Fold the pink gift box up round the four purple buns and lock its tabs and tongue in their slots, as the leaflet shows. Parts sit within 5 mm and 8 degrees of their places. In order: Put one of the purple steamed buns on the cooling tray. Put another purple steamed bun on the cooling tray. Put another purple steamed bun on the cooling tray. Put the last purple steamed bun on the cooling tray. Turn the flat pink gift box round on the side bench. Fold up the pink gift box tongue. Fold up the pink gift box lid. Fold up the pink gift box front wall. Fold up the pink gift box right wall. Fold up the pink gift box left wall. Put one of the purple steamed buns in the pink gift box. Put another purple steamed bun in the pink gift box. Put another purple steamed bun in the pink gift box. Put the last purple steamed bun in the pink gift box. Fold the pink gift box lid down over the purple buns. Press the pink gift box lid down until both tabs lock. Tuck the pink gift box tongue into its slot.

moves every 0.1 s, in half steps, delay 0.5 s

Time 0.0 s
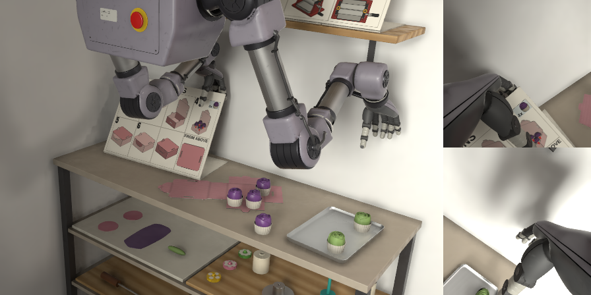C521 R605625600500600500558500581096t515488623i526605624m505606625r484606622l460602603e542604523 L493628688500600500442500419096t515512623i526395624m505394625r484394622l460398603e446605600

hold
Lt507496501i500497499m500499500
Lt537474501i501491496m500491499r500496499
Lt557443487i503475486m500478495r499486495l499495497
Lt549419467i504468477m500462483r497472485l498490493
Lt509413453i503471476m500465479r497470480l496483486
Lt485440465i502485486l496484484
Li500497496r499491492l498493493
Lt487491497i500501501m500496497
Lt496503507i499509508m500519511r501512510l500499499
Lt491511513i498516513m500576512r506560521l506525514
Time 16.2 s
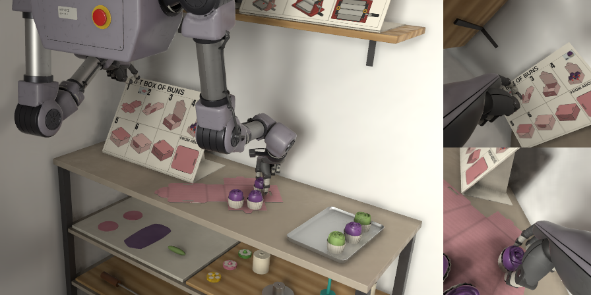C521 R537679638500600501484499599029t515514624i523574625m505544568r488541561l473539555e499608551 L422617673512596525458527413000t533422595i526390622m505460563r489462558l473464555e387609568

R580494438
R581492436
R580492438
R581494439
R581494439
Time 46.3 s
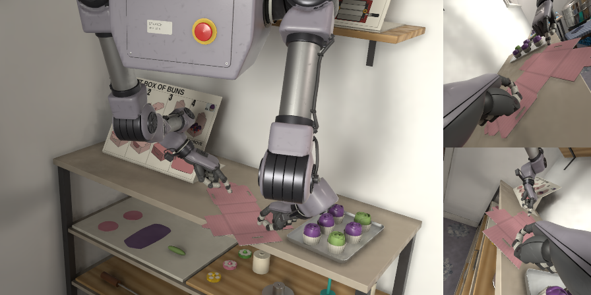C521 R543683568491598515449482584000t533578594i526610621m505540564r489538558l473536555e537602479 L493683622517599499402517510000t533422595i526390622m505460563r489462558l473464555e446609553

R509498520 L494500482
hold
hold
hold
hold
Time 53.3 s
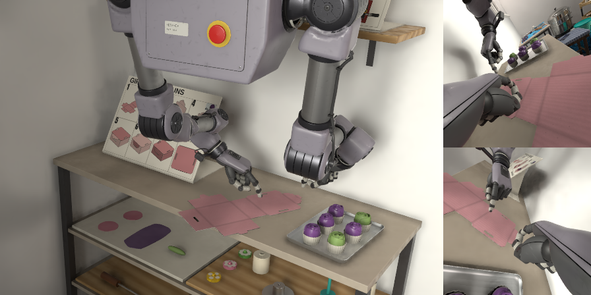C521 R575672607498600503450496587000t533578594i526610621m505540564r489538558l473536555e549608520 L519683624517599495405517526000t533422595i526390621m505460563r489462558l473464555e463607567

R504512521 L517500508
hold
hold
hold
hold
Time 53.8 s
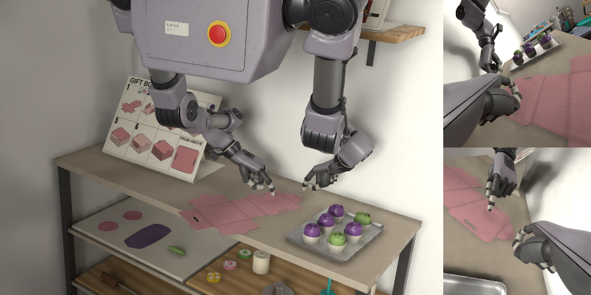C521 R580682625499600502444498583000t533578594i526610621m505540564r489538558l473536555e562598544 L531684630517598495405517527000t533422595i526390621m505460563r489462558l473464555e473601578

R500500500
hold
L497502500
hold
hold
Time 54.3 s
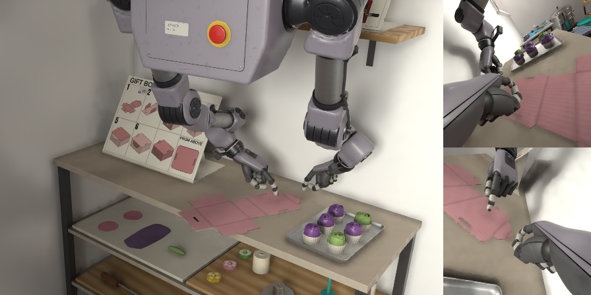C521 R580683625499600502444498583000t533578594i526610621m505540564r489538558l473536555e562597544 L531684630517598495405517526000t533422595i526390621m505460563r489462558l473464555e474601579

hold
R499522502500498500500 L500516500
R495540503 L500532500
R496528502 L499532502
R497508500 L498526499
R492504494 L498518496
R488504493
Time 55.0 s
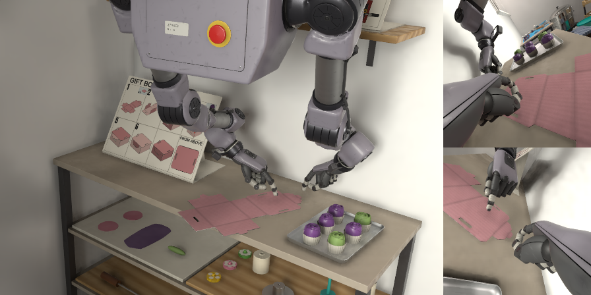C521 R580685625499600502444498583000t533578594i526610621m505540564r489538558l473536555e563596546 L531686630517598495405517526000t533422595i526390621m505460563r489462558l473464555e474601580

R487504490 Li500502501
R491504493
R491502493i500499500
R493498492 Li500503502
R493496492i500499500
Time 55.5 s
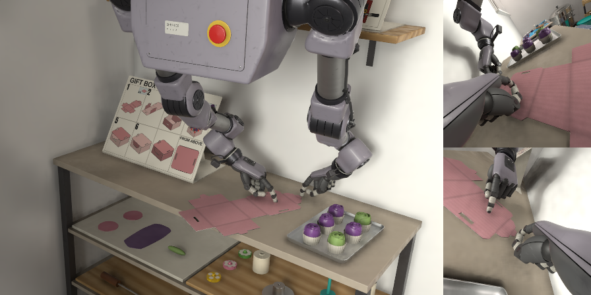C521 R578688625499600502444497583000t533578594i527611621m505540564r489538558l473536555e563595548 L531690631518598495405519526000t533422595i527388620m505460563r489462558l473464555e475597586

R496494492 L500506497502498504500i500504502
R499494494 Li500505502
R500492497
R498492499 Li499506502
R495496496
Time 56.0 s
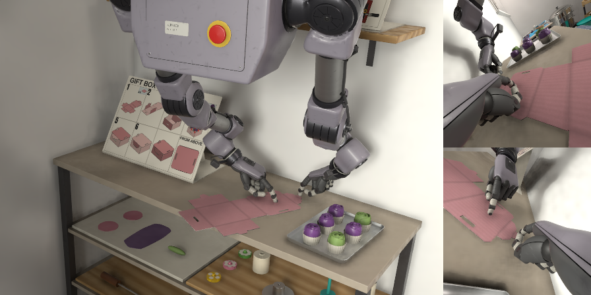C521 R577687625499600502444497583000t533578594i526610621m505540564r489538558l473536555e562596546 L531690630518598495405519527000t533422595i527387620m505460563r489462558l473464555e475597586

R495500496 Li499507503
R494502498
R494502498
R492504497
R492504494
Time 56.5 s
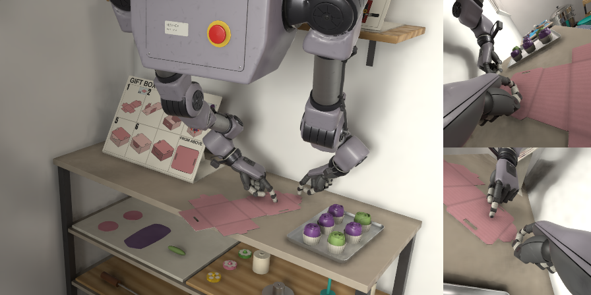C521 R576686624499600502444498583000t533578594i526610621m505540564r489538558l473536555e560598543 L531690630518598495405519526000t533422595i527388620m505460563r489462558l473464555e475598585

R492506494 L500506497
R492506494 L500504497
R497504498 L500502497
R520488511 L497494498
R538472523 L497486498
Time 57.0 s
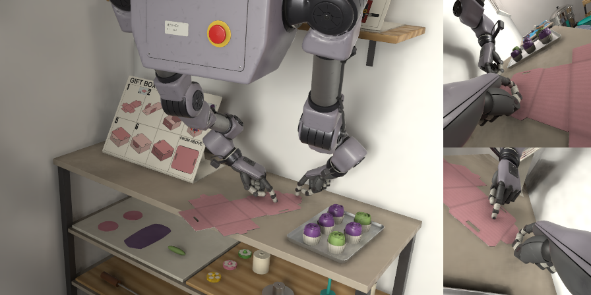C521 R575686623499600502444498583000t533578594i526610621m505540564r489538558l473536555e558599543 L531690630518598495405519526000t533422595i527388621m505460563r489462558l473464555e475598585

R531476519 L501488498
Li500499499
R501500498 L498500499i500496498
hold
R502504501 L500502500
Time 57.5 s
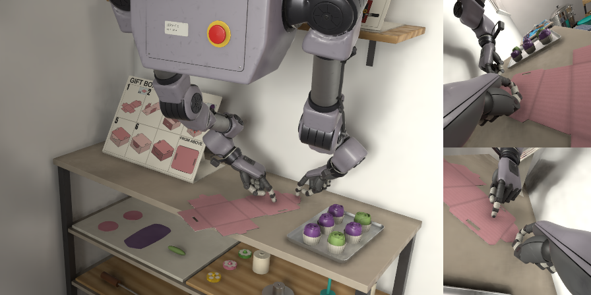C521 R578684625499600502444498582000t533578594i526610621m505540564r489538558l473536555e560598544 L530689630517598495405518526000t533422595i526393623m505460563r489462558l473464555e474600582

R499520502 L496510499
R497534500 L493518499
R492526494 L496514499
R489508491
R487502490
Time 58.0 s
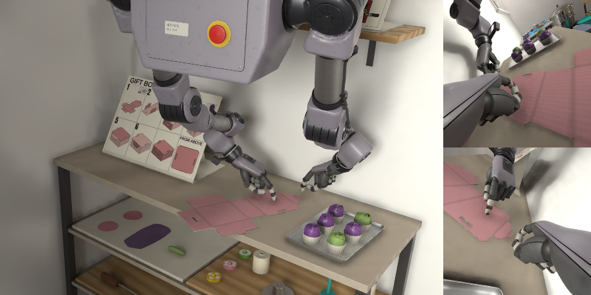C521 R579684625499600502444498582000t533578594i526610621m505540564r489538558l473536555e562597545 L531688630516599496405517526000t533422595i526391621m505460563r489462558l473464555e474600581

R491502493
R492500494 Li500503501
R492496494
R492494494i500501500
R494494495 Li500503502
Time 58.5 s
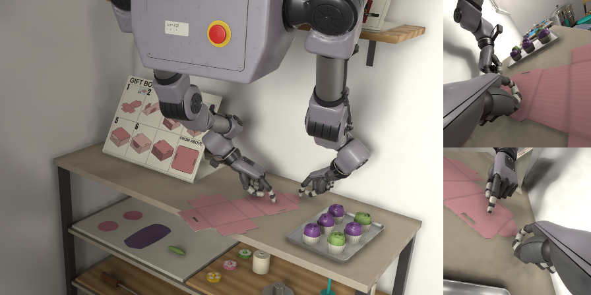C521 R578688625499600502444498583000t533578594i526610621m505540564r489538558l473536555e562596546 L530690630517598495405518526000t533422595i527388620m505460563r489462558l473464555e474599583

R494494495
R491494495
R489498494
R488498493 Li500502501
R486500492i500502499
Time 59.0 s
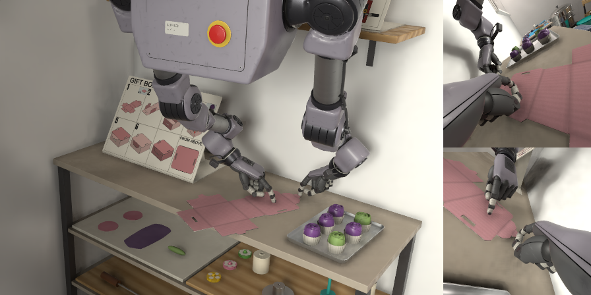C521 R577686624499600502444498583000t533578594i526609622m505540564r489538558l473536555e560597544 L530690630517598495405518526000t533422595i527389621m505460563r489462558l473464555e474599583

R486504492i500503499 L498506499
R488504493i500501500 Li500502500
R494502495
R492504494i500499500 Li500503501
R492506494i500499500 Li499505502
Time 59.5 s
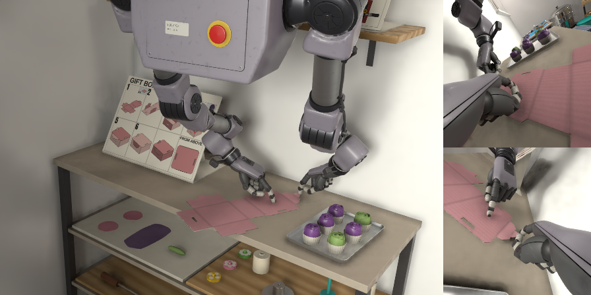C521 R577685624499600502445498583000t533578594i526609622m505540564r489538558l473536555e559598543 L530690630518598495405518526000t533422595i527389622m505460563r489462558l473464555e474599583

R492506497 L500502500i499506502
R498504499 L500498500
R521486512 L498490499i499506502
R539470521 L498484499
R532476518 L501486498i500502501
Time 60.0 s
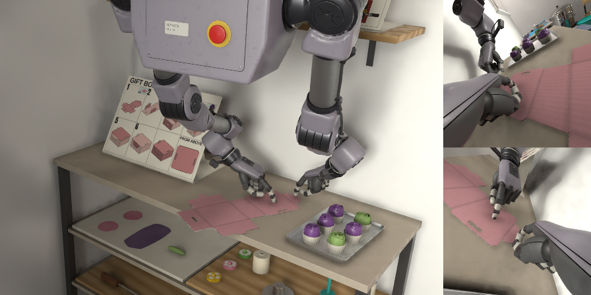C521 R573686622499600502444498583000t533578594i526610621m505540564r489538558l473536555e557600541 L530690630517598495405518526000t533422595i527388620m505460563r489462558l473464555e474599583

R512492504 Li500497499
hold
Li500497499
hold
hold
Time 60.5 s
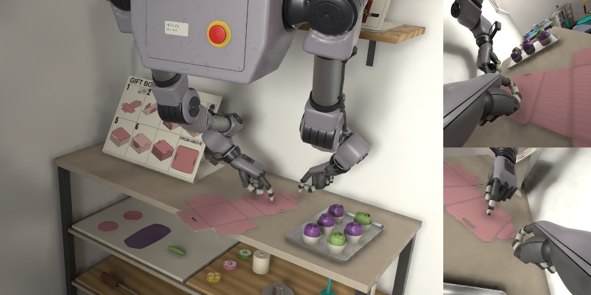C521 R579683625499600502444498583000t533578594i526610621m505540564r489538558l473536555e560598544 L530687630517599496405517526000t533422595i526394623m505460563r489462558l473464555e473601579

L502500501
L502498501
hold
hold
hold
hold
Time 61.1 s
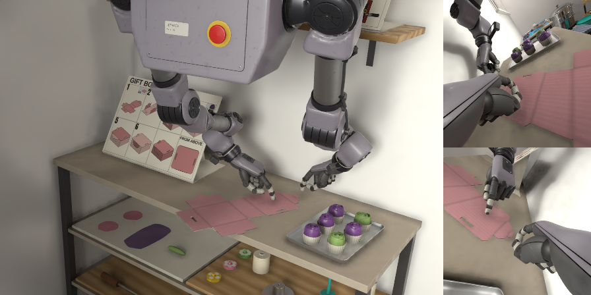C521 R579683625499600502444498583000t533578594i526610621m505540564r489538558l473536555e561598544 L530687630516599496405517526000t533422595i526390621m505460563r489462558l473464555e473601579

R496522505 L496516502
R491542505500498500500 L493528502
R489530501 L495520503
R491508495
R487504490
R488504493
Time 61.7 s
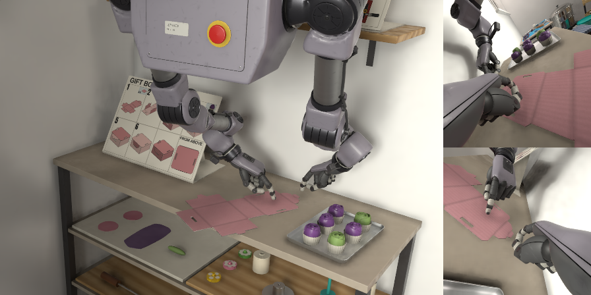C521 R579683625499600502444498583000t533578594i526610621m505540564r489538558l473536555e561597545 L530687630517599496405517526000t533422595i526390621m505460563r489462558l473464555e473600581

R489502491 Li500504502
R489498491 L497506498500498503500
R491496493 Li500504502
R491494493 Li500505502
R491492493
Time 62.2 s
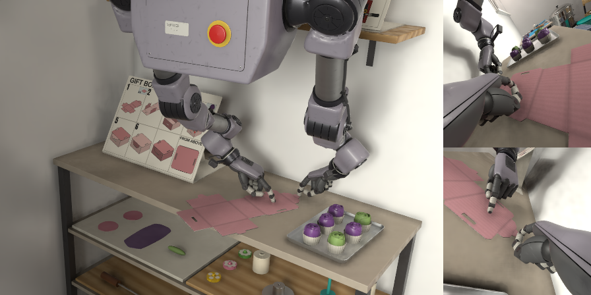C521 R577688625499600502443497582000t533578594i526610621m505540564r489538558l473536555e562595547 L529690630518598495405518526000t533422595i527388620m505460563r489462558l473464555e474599583

R488492493
R488494493
R491498493i500501500 L497506500
R492500494
R492500494 Li499505502
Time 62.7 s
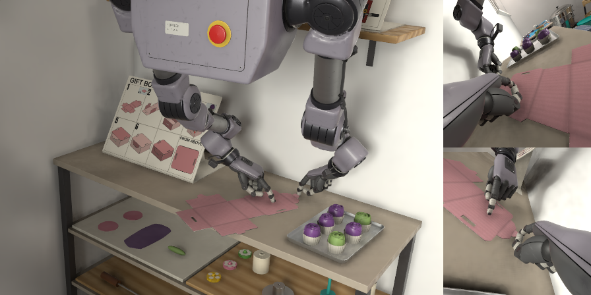C521 R576686625499600502444498583000t533578594i526610621m505540564r489538558l473536555e559598544 L529690630518598495405519526000t533422595i527388621m505460563r489462558l473464555e473599583

R491502495
R491504495 Li499506502
R492506494
R492510494i500501499 L498504499
R494510495 L498502499i499507502
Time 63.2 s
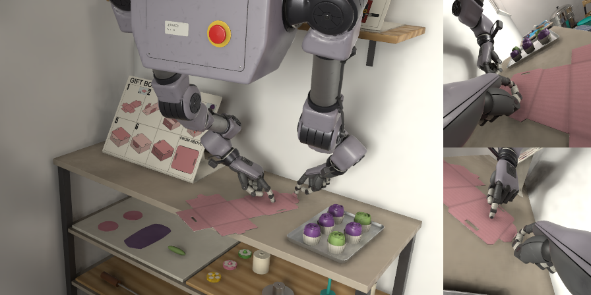C521 R574685624499600502443498582000t533578594i527611621m505540564r489538558l473536555e558599543 L529690630518598495405519526000t533422595i527388621m505460563r489462558l473464555e473599584

R498504499i500499500 L497500500
R518488512 L497492500
R538472523 L497484500
R534474519 L500488500
L500496500i500497499
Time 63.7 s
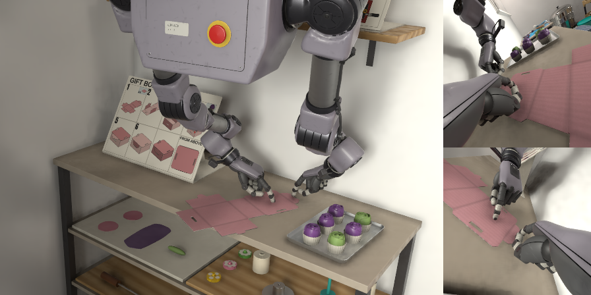C521 R572686622499600502443498582000t533578594i527611621m505540564r489538558l473536555e556600541 L529690630518598495405519526000t533422595i527389621m505460563r489462558l473464555e473599583

Li501495499
hold
Li500498499
hold
hold
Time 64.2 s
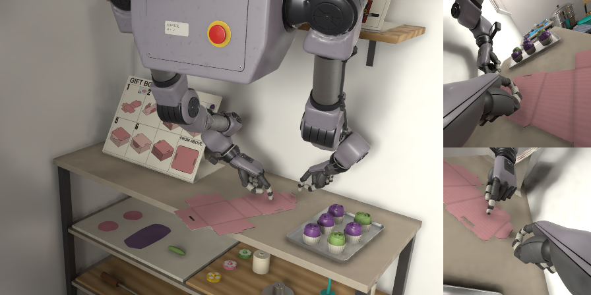C521 R578683625499600502443498582000t533578594i526610621m505540564r489538558l473536555e560598544 L529688630517598495405517525000t533422595i526395623m505460563r489462558l473464555e473601580

R531492484502496494500 L491482480500508500500i500499500
R559482467504492488500 L479466458500518500500
R572480455504490488500 L468478437500524500500
R570478456506488489500 L464492439500524500500
R572476460507488488500 L475498460498516499500
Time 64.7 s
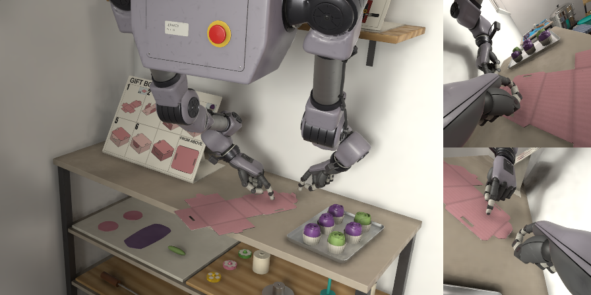C521 R577683625499600502443498582000t533578594i526610621m505540564r489538558l473536555e560597544 L529688630516599495405517525000t533422595i526391621m505460563r489462558l473464555e473601580

R571478459506490489500 L491500485
R574478461506490489500 L497502500499502502500
R571480462506490489500
R545488475505494494500
R513498490
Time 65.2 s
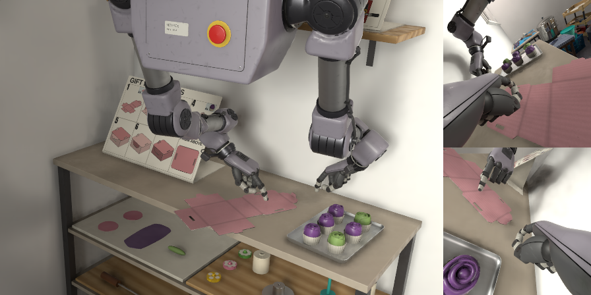C521 R594678616508599507436500577000t533578594i526610621m505540564r489538558l473536555e567602533 L522683618516599493410517541000t533422595i526390621m505460563r489462558l473464555e467606567

hold
R499500502
B500500501
B496498509
B490493524
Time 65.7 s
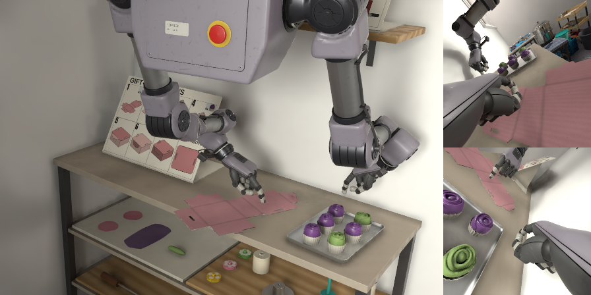C521 R610673607516598513430502572000t533578594i526610621m505540564r489538558l473536555e574603525 L522683617515598492411517542000t533422595i526390621m505460563r489462558l473464555e467606567

B483488542
B478484555
L500500497 B475481563
B474480566
B475481564
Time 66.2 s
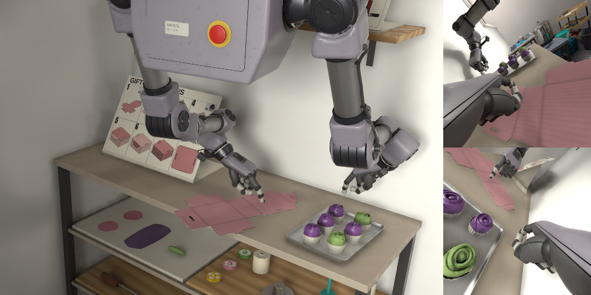C521 R609673608516598513430502571000t533578594i526610621m505540564r489538558l473536555e574603525 L521683617515599493411517542000t533422595i526390621m505460563r489462558l473464555e467606566

B478484556
B483487544
B490492526
B496497511
hold
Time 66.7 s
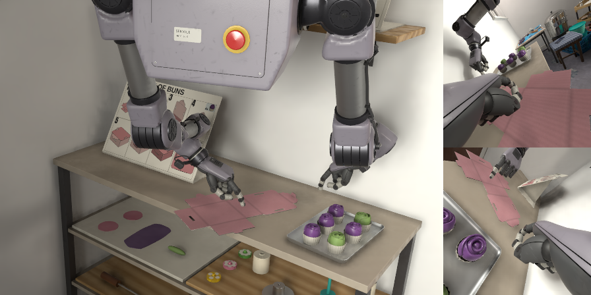C521 R591673615513598515417502556000t533578594i526610621m505540564r489538558l473536555e574603527 L503683606517598496404517523000t533422595i526390621m505460563r489462558l473464555e461606546

hold
hold
hold
hold
R500506500
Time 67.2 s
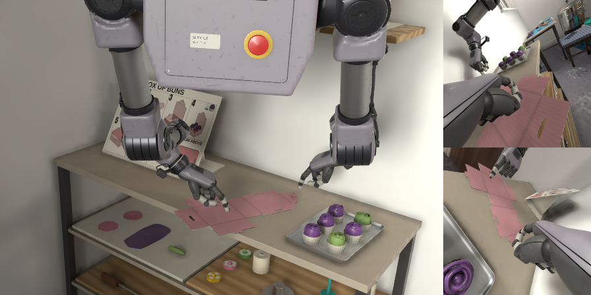C521 R578673618510598517410502544000t533578594i526610621m505540564r489538558l473536555e574603528 L493683596517598498402517509000t533422595i526390621m505460563r489462558l473464555e459606531

R502536497
R503562492
R502546494
hold
R500500500
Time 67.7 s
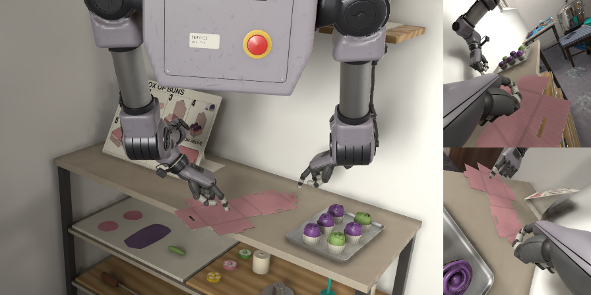C521 R579674618510598517410502544000t533578594i526610621m505540564r489538558l473536555e574603528 L493683597517599498402517509000t533422595i526390621m505460563r489462558l473464555e459606531

hold
hold
hold
R498518499 L500518500
R497534498 L501534498
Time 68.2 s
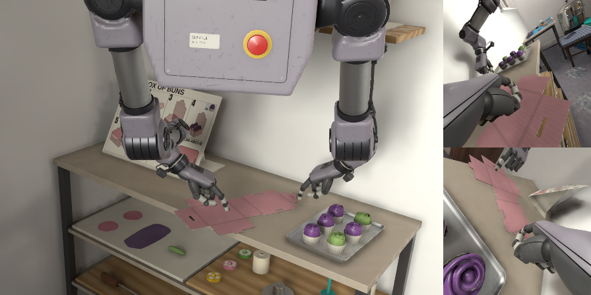C521 R579682617510598517410502544000t533578594i526610621m505540564r489538558l473536555e574602531 L493683597517599498402517509000t533422595i526390621m505460563r489462558l473464555e459606531

R496524499 L501536498
R497508500 L502532497
R494502495 L502520497
R486502492
R486502492i500499501 Li500503501
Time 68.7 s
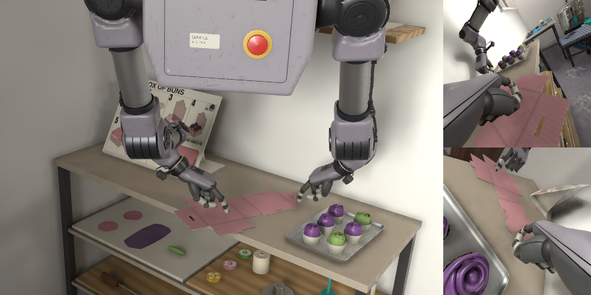C521 R579685616510598517410502544000t533578594i526610621m505540564r489538558l473536555e574601532 L493686596517599498402517509000t533422595i526390621m505460563r489462558l473464555e459606532

R491502493 Li500504501
R493498492496498502500 Li500504502
R496494492493498505500 Li500504502
R498486496489498507500i500503499 Li500505502
R497478498486498512500i501506497
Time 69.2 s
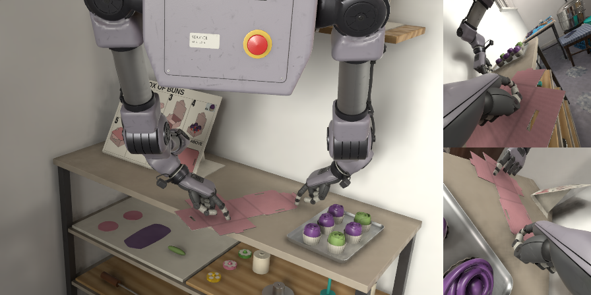C521 R577686616510598518410501544000t533578594i526608622m505540564r489538558l473536555e573601532 L493690596518598498402518509000t533422595i527387620m505460563r489462558l473464555e459605536

R494472498483498515500i501507497
R492468497482498516500i501506498 Li499505502
R488466496478498518500i501508497
R485466493478498518500
R479464488481498518500i501509497
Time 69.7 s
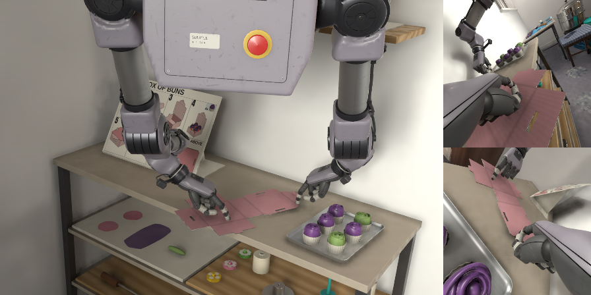C521 R576684615506599512410500544000t533578594i526605623m505540564r489538558l473536555e573601533 L493690596519598498402519510000t533422595i527389621m505460563r489462558l473464555e458605536

R472462483481498518500i501510496
R468462482481496518500i501510496
R464462481482496516500 L498506499i500505502
R456458478480496515500
R453458476482496514500i500500501
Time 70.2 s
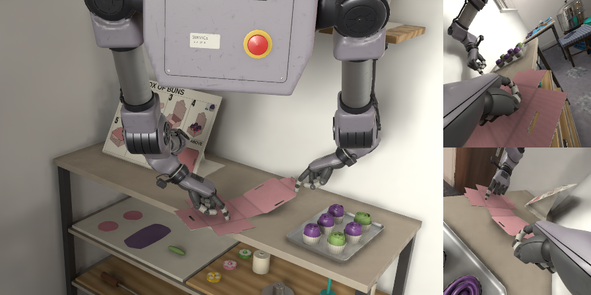C521 R574674614490599494411493544000t533578594i526607622m505540564r489538558l473536555e577597539 L493690596519598498402519510000t533422595i526390621m505460563r489462558l473464555e458605536

R453458476484496513500i499495502
R451462472486498512500i499494502
R447468471487498510500
R445474469491498508500
R444478468495498506500
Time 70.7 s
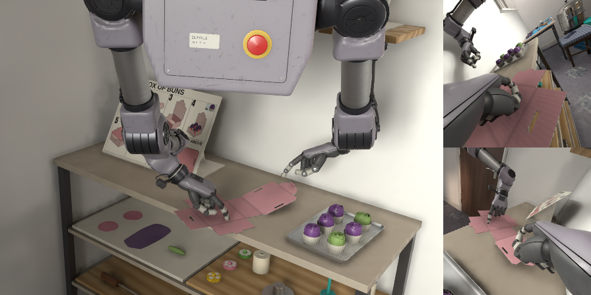C521 R563662608476595478411487543000t533578594i527616619m505540564r489538558l473536555e575598538 L493690596519598498402519510000t533422595i527389621m505460563r489462558l473464555e458605536

R442482467 Li499506502
R441486468
R444488471
R451494474501500498500
R462500480502502497500
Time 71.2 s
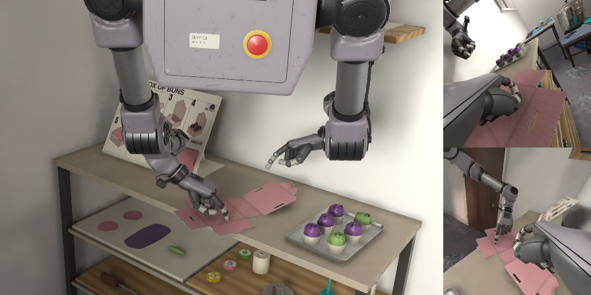C521 R548654600469590469411484543000t533578594i526610621m505540564r489538558l473536555e569603530 L493690596519598498402519510000t533422595i527389621m505460563r489462558l473464555e458605536

R479500488
R500500497501500498500
R540500514510500490500
R574502523519502482500 Li499507502
R588504518525504479500
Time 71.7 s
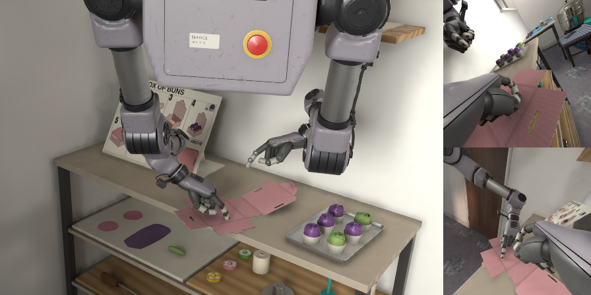C521 R535651593470590470411484543000t533578594i526610621m505540564r489538558l473536555e559606523 L493690596519598498402519510000t533422595i526390621m505460563r489462558l473464555e458605536

R586510504525504479500 L500502497
R580512482523502480500 L497494498
R577510467521502483500 L498484499
R548506472511502489500 L500486497i500505502
R516502490 Li500497499
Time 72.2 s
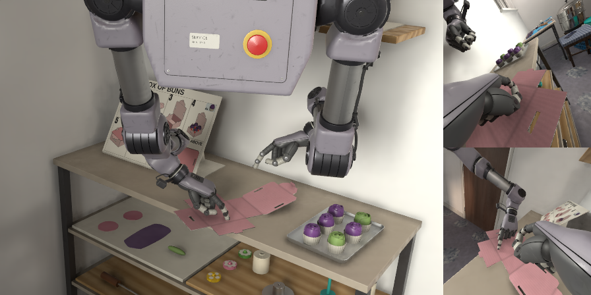C521 R547652596480596482410489543000t533578594i526610621m505540564r489538558l473536555e563607519 L493690596519598498402519510000t533422595i526390621m505460563r489462558l473464555e458605536

Li501494498
hold
hold
Li500499500
R508510519504500498500 L497490500
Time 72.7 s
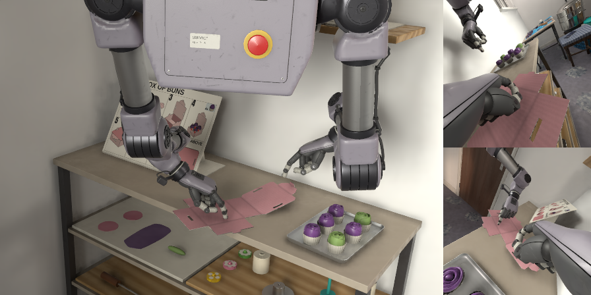C521 R562654592492600496410494544000t533578594i526610621m505540564r489538558l473536555e572608508 L493688595517598498402518509000t533422595i526396623m505460563r489462558l473464555e459606533

R524528550511500496500 L494472501
R535542569516502492500 L495470503
R537552570517502488500 L498484503
R534560560516502487500
R530566552514500486500
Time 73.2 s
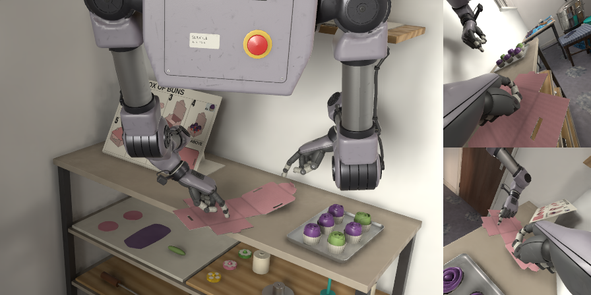C521 R563655594493600497410494544000t533578594i526610621m505540564r489538558l473536555e572608509 L493687596517599498402517509000t533422595i526390621m505460563r489462558l473464555e459606532

R531572545514500486500
R532576540512500484500
R526558528510500487500
R513528513506498492500
hold
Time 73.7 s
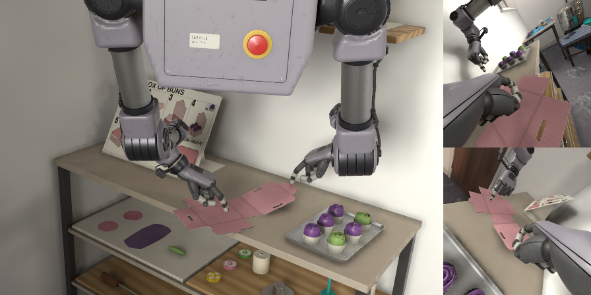C521 R573670611502599510410497544000t533578594i526610621m505540564r489538558l473536555e573605523 L492683596517599498402517509000t533422595i526390621m505460563r489462558l473464555e459606530

hold
hold
hold
R497522498 L500518500
R495542493 L500534500
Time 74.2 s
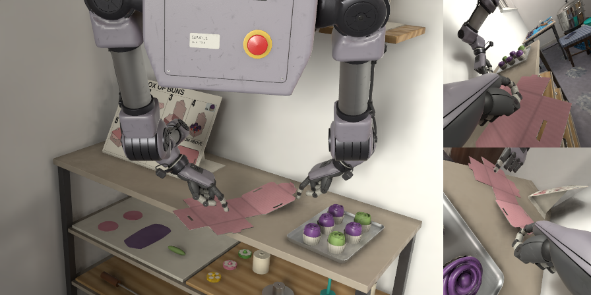C521 R578682617510598517410502543000t533578594i526610621m505540564r489538558l473536555e573602532 L492683596517599498402517509000t533422595i526390621m505460563r489462558l473464555e459606530

R495532496 L499536502
R498510499 L502532501
R494506495 L500518500
R486504492i500498501
R486506489i500498501 L498506496502500501500
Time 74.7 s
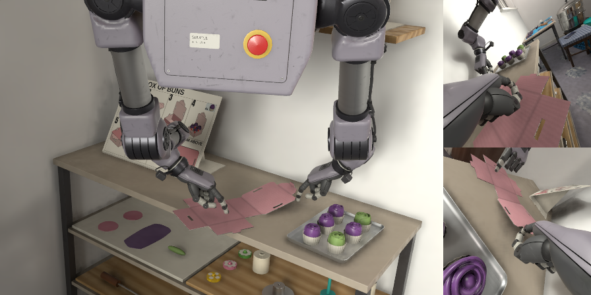C521 R578686616510598517410502543000t533578594i526610621m505540564r489538558l473536555e573601533 L492687596517599498402517509000t533422595i526390621m505460563r489462558l473464555e458606533

R490504490498500499500 Li500503501
R492502491496500502500i500498501 Li500504502
R493496492493500502500
R495486493489498507500i500501500 Li500504502
R497480495487498510500
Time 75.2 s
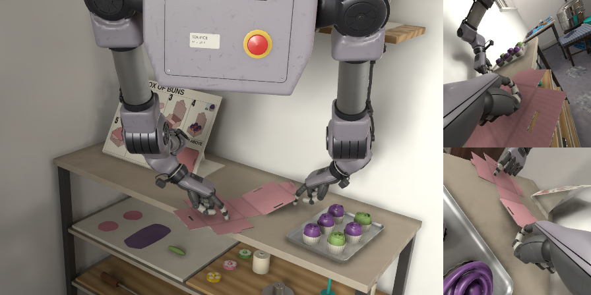C521 R576687616510598518410501543000t533578594i527611621m505540564r489538558l473536555e572601533 L492690597518598498402518510000t533422595i527387620m505460563r489462558l473464555e458605536

R498474496483500512500i500503499
R496468499480500515500 Li500505502
R494466498482498516500
R492466497482498516500
R486464492481498518500
